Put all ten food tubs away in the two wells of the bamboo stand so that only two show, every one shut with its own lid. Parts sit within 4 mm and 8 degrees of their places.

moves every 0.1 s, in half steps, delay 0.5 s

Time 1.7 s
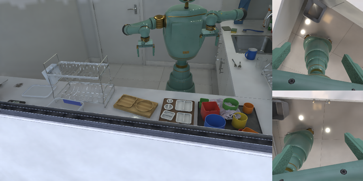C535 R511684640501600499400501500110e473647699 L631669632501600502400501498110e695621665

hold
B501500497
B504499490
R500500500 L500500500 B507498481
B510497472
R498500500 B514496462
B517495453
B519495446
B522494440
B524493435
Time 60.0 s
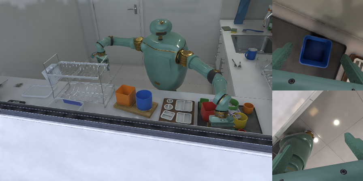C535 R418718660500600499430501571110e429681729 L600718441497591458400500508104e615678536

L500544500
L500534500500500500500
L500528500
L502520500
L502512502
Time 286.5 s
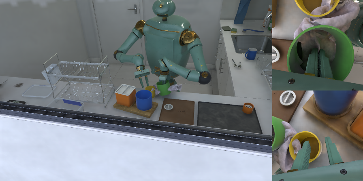C535 R506726587522582446406502465032e451693672 L541729585501600499537501593003e603687550

R501520502
R503516501
R503512501
R502508499499500498500
R500504500
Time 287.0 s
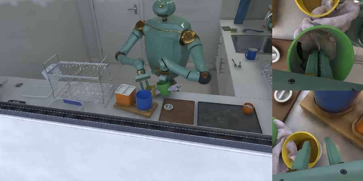C535 R507734585522582446406502465032e454697673 L541729585501600499537501593003e603687550

hold
hold
hold
hold
hold
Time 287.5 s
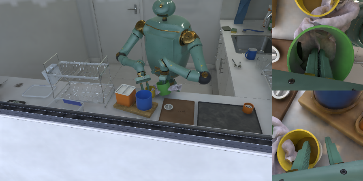C535 R507737585522581446407502465032e455699674 L541729585501600499537501593003e603687550

R500500500500500500468
hold
hold
hold
hold
hold
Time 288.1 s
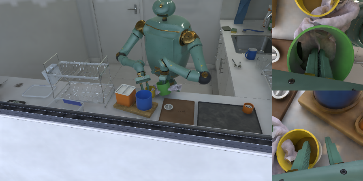C535 R507737585522581446406502465029e455699674 L541729585501600499537501593003e603687550

hold
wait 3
L498492501
L496486501
L494480500
L494474500
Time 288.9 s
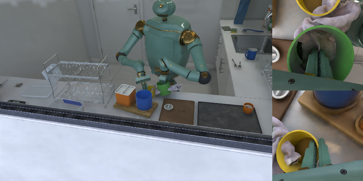C535 R507737585522581446406502465007e455699674 L541729585501600499537501593003e603687550

L493470498
L493472498
L493472498
L493474498
L494478500
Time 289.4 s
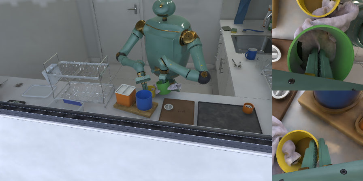C535 R507737585522581446406502465007e455699674 L540727585501600499537501593003e601686549

L494484500
L494488500
L496490501
hold
hold
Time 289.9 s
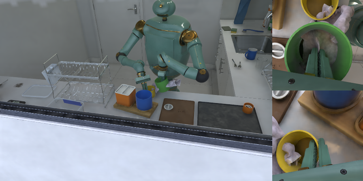C535 R507737585522581446406502465007e455699674 L538719585501600499537501593003e597680546

hold
hold
L501494502e498502501
L501486502e496498499
L498482501e492488495
